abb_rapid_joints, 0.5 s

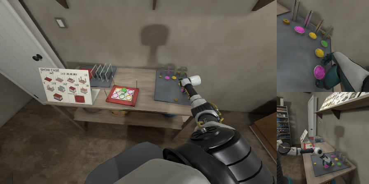R joints 20 48 51 27 -49 31, 418 -718 44, 0 0 -100, 62 -79 0, 57, tips 15 11 125, 23 83 125, 6 83 125, -10 41 65, -21 39 58. Torso joints 410. Base. Camera 65 -42 691, 60 -30 -74, -45 -89 0
MoveAbsJ [20.4,48.1,50.6,26.6,-48.9,31.3], vmax, fine, tool0;
g_MoveTo 56.9;
Set_thumb [15.2,11.4,124.7];
Set_index [23.4,83.3,125.4];
Set_middle [6.4,83.4,125.2];
Set_ring [-10.2,40.6,64.9];
Set_little [-21.4,39.3,58.4];
Set_torso [409.7];
Set_base [0.0,0.0,0.0];

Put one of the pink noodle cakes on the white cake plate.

MoveAbsJ [21.9,46.5,47.1,24.9,-46.6,30.4], vmax, fine, tool0;
g_MoveTo 48.5;
Set_thumb [15.3,17.3,124.8];
Set_index [23.5,76.9,125.4];
Set_middle [6.4,77.1,125.2];
Set_ring [-10.2,40.4,66.2];
Set_little [-21.5,39.2,59.7];
Set_base [0.0,-0.1,0.0];
